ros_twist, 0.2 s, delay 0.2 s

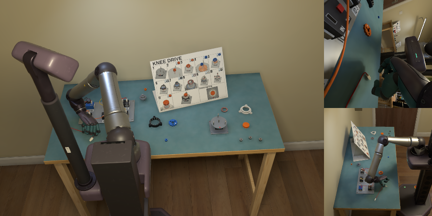R 355 241 38, -56 17 -81, -41 -91 9, 13, tips 17 27 107, 18 67 108, 6 43 75, -10 40 66, -21 39 60. Base. Camera -791 -227 1429, 69 4 -72, -1 -100 -7

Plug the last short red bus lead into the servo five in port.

twist: {linear: {x: -0.001, y: 0.006, z: -0.014}, angular: {x: 0.07, y: 0.06, z: -0.12}}
gripper: {position: 0.013}
thumb: {thumb_x: 0.000, thumb_y: 0.000, thumb_z: 0.000}
index: {index_x: 0.000, index_y: 0.000, index_z: 0.000}
middle: {middle_x: 0.000, middle_y: 0.000, middle_z: 0.000}
ring: {ring_x: 0.000, ring_y: 0.000, ring_z: 0.000}
little: {little_x: 0.000, little_y: 0.000, little_z: 0.000}
cmd_vel: {linear: {x: 0.000, y: 0.000}, angular: {z: 0.00}}
